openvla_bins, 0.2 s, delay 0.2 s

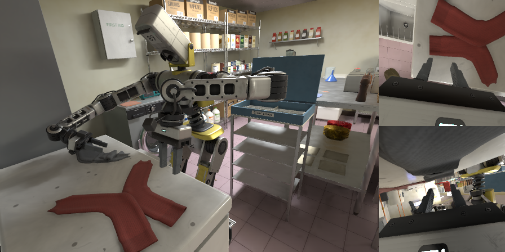R -398 97 859, 94 33 12, 0 -34 94, 41. L -55 112 528, -5 97 22, -73 -19 66, 45. Base. Camera 1266, -6 -94 -34

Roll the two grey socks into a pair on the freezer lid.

127 128 128 128 128 128 99 128 128 128 128 128 128 105 128 128 128
